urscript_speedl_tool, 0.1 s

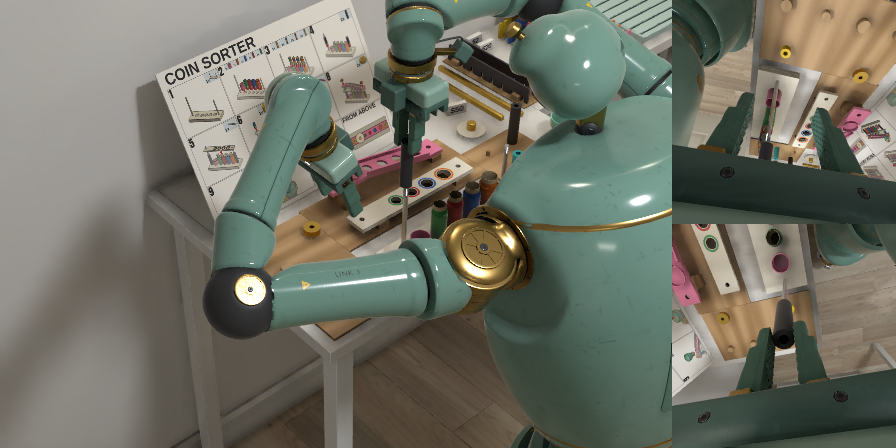R 102 980 1357, -1 100 1, 65 1 -76, 19. L 1 1023 1276, 27 94 22, -64 0 77, 55. Base. Camera 1241, 0 64 76, 100 0 0

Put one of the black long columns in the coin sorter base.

speedl(in_tool([0.003, 0.000, 0.014, 0.00, 0.00, 0.00]), a=5) # right
rq_move(216) # right
speedl(in_tool([0.000, 0.000, 0.000, 0.00, 0.00, 0.00]), a=5) # left
rq_move(127) # left
set_base([0.000, 0.000, 0.00])
